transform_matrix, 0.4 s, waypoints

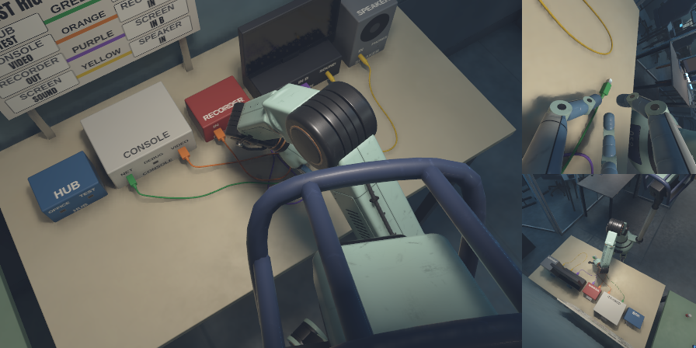R 316 -150 58, -55 -56 -62, -84 38 39, 26, tips 0 -21 147, 18 11 146, -18 10 147. Base. Camera 11 304 1113, 34 -26 -90, -65 -76 -2
matrix: -0.016 -0.836 -0.548 0.316 -0.734 0.382 -0.562 -0.150 0.679 0.394 -0.620 0.058; gripper: 0.026; thumb: 0.000 -0.021 0.147; index: 0.018 0.011 0.146; middle: -0.018 0.010 0.147
base: 0.000 0.000 0.000

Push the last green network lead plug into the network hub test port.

matrix: -0.007 -0.837 -0.547 0.295 -0.726 0.380 -0.573 -0.174 0.688 0.393 -0.611 0.034; index: 0.019 0.011 0.147
